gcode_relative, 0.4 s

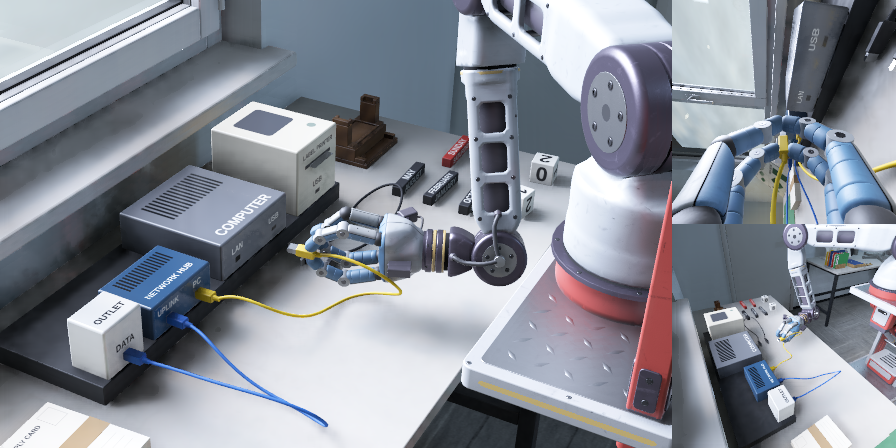R 663 -138 841, 92 38 -3, 2 -13 -99, 0, tips 18 -6 142, 18 4 141, -18 10 144, -18 -11 144. Base. Camera 11 1011 1661, 41 -76 -51, -87 -49 2

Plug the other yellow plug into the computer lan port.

G91 G1 X24.3 Y-2.2 Z-25.2 A5.0 B5.4 C-5.4 S0.0
